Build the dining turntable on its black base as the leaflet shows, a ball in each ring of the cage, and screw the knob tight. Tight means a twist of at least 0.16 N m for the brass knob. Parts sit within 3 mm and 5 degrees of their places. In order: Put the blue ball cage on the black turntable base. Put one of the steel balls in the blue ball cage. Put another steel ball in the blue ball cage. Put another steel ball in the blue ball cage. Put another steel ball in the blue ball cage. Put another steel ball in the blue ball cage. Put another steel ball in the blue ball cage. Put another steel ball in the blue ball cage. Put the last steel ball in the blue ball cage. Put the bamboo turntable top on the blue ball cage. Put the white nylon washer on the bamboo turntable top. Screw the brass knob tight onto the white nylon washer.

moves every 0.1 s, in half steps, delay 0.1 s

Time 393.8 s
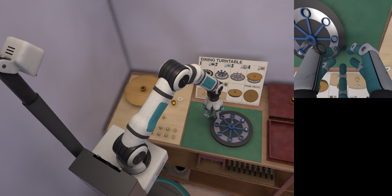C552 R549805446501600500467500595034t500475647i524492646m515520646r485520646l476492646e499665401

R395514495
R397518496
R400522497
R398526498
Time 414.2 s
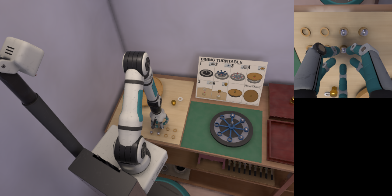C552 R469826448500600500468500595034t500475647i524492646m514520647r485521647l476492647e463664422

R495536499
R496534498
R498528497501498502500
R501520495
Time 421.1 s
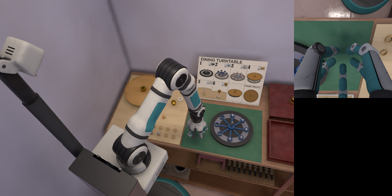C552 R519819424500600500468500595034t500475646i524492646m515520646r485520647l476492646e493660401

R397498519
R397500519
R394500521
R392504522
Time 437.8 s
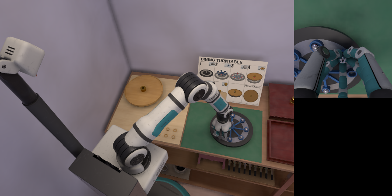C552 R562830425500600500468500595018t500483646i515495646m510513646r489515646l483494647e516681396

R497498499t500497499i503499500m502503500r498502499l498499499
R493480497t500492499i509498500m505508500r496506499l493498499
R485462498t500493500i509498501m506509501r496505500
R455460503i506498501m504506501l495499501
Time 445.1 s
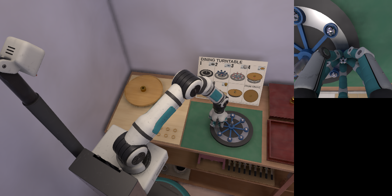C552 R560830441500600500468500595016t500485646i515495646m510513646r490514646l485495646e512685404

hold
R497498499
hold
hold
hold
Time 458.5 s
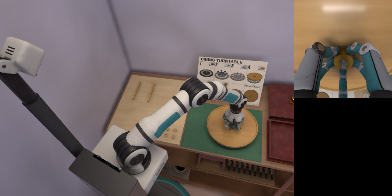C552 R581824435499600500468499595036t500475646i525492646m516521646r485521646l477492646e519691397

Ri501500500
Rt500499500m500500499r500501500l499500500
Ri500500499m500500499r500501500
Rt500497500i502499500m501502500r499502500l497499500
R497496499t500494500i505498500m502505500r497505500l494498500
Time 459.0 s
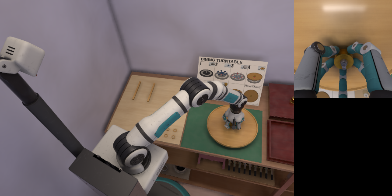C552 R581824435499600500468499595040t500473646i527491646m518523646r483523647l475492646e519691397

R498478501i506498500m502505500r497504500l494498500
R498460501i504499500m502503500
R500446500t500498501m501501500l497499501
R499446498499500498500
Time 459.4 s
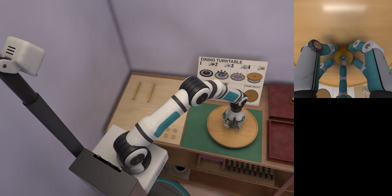C552 R582820436499600500468499595050t500467646i532490646m520527646r481527647l469490646e518687396

R499464498
R497486499
hold
hold
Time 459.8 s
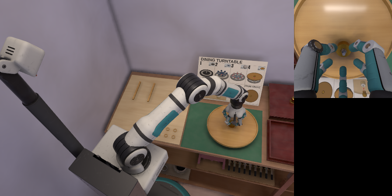C552 R581813435500600500468500595052t500466647i533490646m520527646r480527647l468489647e516682396

Rt500497501i504498502m501502501r498502501l496499501
R499498498t500484504i520493505m509513504r490513504l480494505
Rt500464504i548484501m521529504r481527504l448483500
Rt500455500i567478487m526536501r473538500l437480491
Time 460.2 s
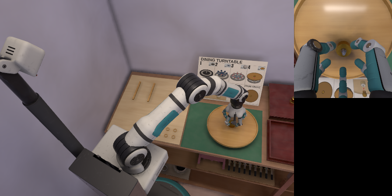C552 R582813435500600500468500595069t500457650i543486650m525534649r475534649l457486650e516682396

Rt500461496m524533496r478531497l442481479
Rm515521495r484522495
Rt500488497i513496491
Ri511497491l492497493
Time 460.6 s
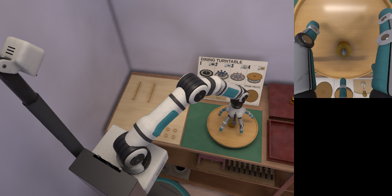C552 R582813435500600500468500595158t500412648i603466637m551570647r450570648l394465634e516682396

Rt500498499l496499497
Rt500501500i506498495
R490494503t500505500m498497500r502497500l498499499
R475486513t500508500m496494500r504494500
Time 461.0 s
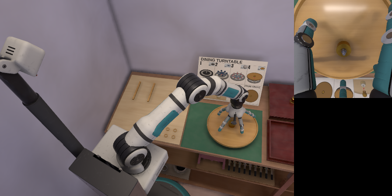C552 R581813436500600500468500595158t500411647i613463629m552572647r448572647l388464629e516682396

R457482526t500510500m494492500r505492500
R439486539500502500500t500511500m494492500r506492500
R425490547500506500500t500509500m494492500r506492500
R417492552501510502500t500507500m494491500r506491500
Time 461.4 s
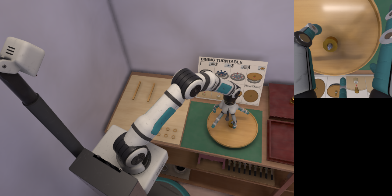C552 R571810442500600500469500595139t500423647i613463629m545563647r454563647l387463629e512678398

R416492555501514502500t500505500m493491500r506491500
R416494555500514500500t500505500m493491500r506491500
R416498555500514500500t500506500m493491500r507491500
R414506556501514502500t500507500m494491500r507491500
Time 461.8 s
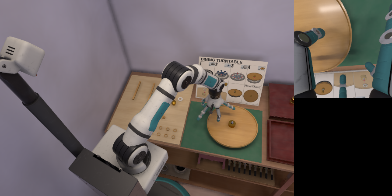C552 R553809454500600500479500598117t500430647i613463629m538552647r461553647l387463629e503673405

R416510559501514502500t500508500m493491500r507491500
R420508561500512500500t500508500m493490500r507491500
R419508560500512500500t500509500m493490500r507491500
R418508558501514502500t500508500m493490496r507490497
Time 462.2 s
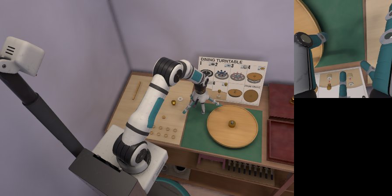C552 R535811468500600500489500599093t500440647i613463629m530541647r470542647l387463629e494672413

R422510560501514502500t500508500m493490492r507490493
R427512565500514500500t500509500m493491489r507490490
R432518573502514499500t500510499m494492489r506491488
R440520582503514501500t500511495m498497494r502497494
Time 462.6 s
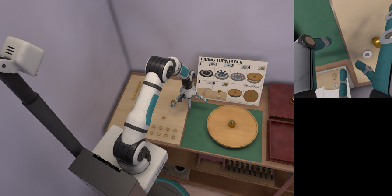C552 R516815484501600500501500600062t500452647i613463629m520528636r480528637l387463629e483677423

R450526583501512502500t500512492m498497497r502497496
R463530578501512502500t500511489
R477534563503510501500t500509492m500500499r501500500
R491536543t500505499i499500501m498497498r502497498l501501501
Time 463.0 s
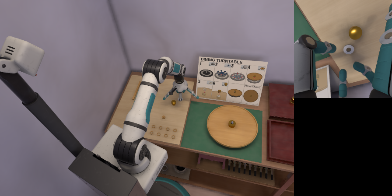C552 R508821500500600500510500600049t500465637i613463629m518525633r481526633l387463629e479687430

R499528522t500497502i499500500m500500499r500500499l500501500
R501512506t500499498r500499499
Rt500502497m499499500r501499499
R500498496500500500500t500507496i500501500m497496498r503495498l504501504
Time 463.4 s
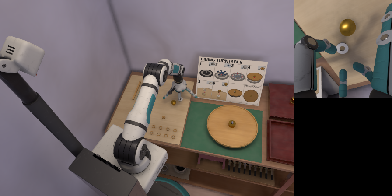C552 R507826505500600500511500599047t500467635i609464633m518525632r482525632l387464629e479695433

Rt500502498i504499496m500500501r500500501l500499500
Rr499501501
Ri505498495
Rl499500499
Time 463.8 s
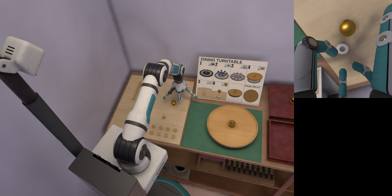C552 R507826504500600500511500599045t500469633i609465633m517524633r482524633l388463630e479695433

R502496496i502499498m501501500
R504496495i502499498
hold
hold
Ri504499496
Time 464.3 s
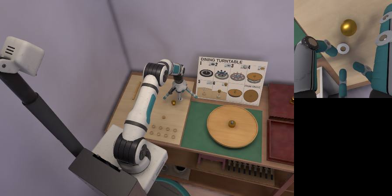C552 R508826504500600500511500599046t500469633i608465633m518525633r482525633l389464631e479695433

R499500498
R499516498
R500536496
R500546496
R499546498
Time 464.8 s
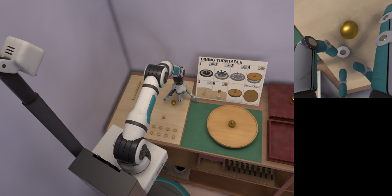C552 R507831504500600500511500599046t500469633i608465633m518525633r482525633l389464631e479698434

R499538498
R501528497
R502512496
hold
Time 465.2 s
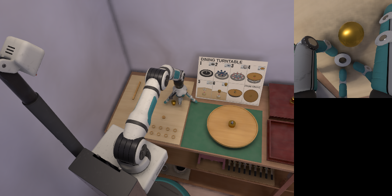C552 R507839504500600500511500599046t500469633i608465633m518525633r482525633l389464631e480706435

R501498497
hold
Rm499499500r501499500
Rt500504500m497496500r503496500
R501500497t500507500m495493500r505493500
Rt500510500m494491500r507491500
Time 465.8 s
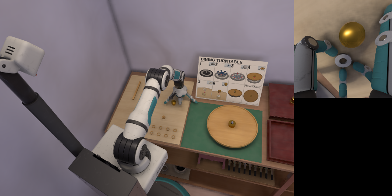C552 R507839504500600500511500599044t500469633i608465633m517524633r483524633l389464631e480706435

Rt500506500m497496500r503496500
Rt500500499r503496500
Rt500501498m499499498r501499498l499500499
Rt500503497i502499498m498497497r502498497l501500501
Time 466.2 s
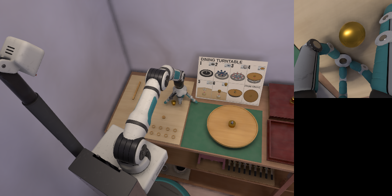C552 R508839504500600500511500599030t500475633i609465633m514519633r487517633l389464631e480706435

Ri499500500r501498498l503501502
Ri499500501m498498499l503501503
R501496497i498501501l503501503
R500480500i499500501l505502504
R499460498t500503499i498501501m499497499l503501502
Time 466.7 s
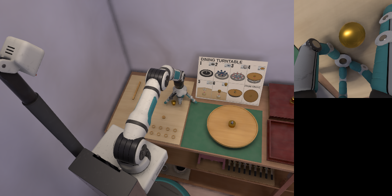C552 R507839504499600500511500599030t500476632i607465634m513518632r487517632l392465634e480706435

R500438493i496501503m499497498r502498498
R502426480t500504498m498496497r502497498l499499499
R509430453t500505498i494502504r503497498l498499499
R521442425i494502504m497496497r503496498l499500499
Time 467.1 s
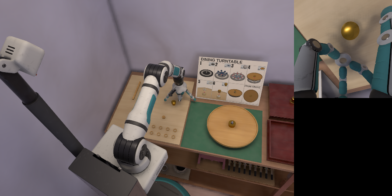C552 R508828502500600500511500599029t500476632i604466637m513518632r487517632l399467639e479695433

R538456415t500505497i494502504l500501500
R553466417i493502504l502501501
R562476421l505501503
R565480426
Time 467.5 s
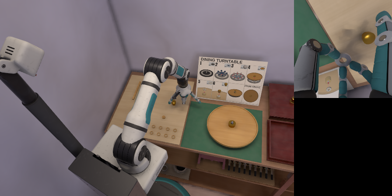C552 R517817484500600501511499599029t500476633i595469642m513518632r487517633l400468640e485677422

R568482427i496502502l505501503
R574480428
R579484430i496501502l503501502
R582486435
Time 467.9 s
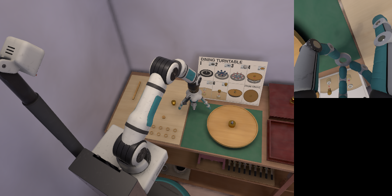C552 R532813468500600501511499599029t500476633i591471644m513518632r487517633l405469643e494673414

R582490438
R581492440
R582496442
R586496444
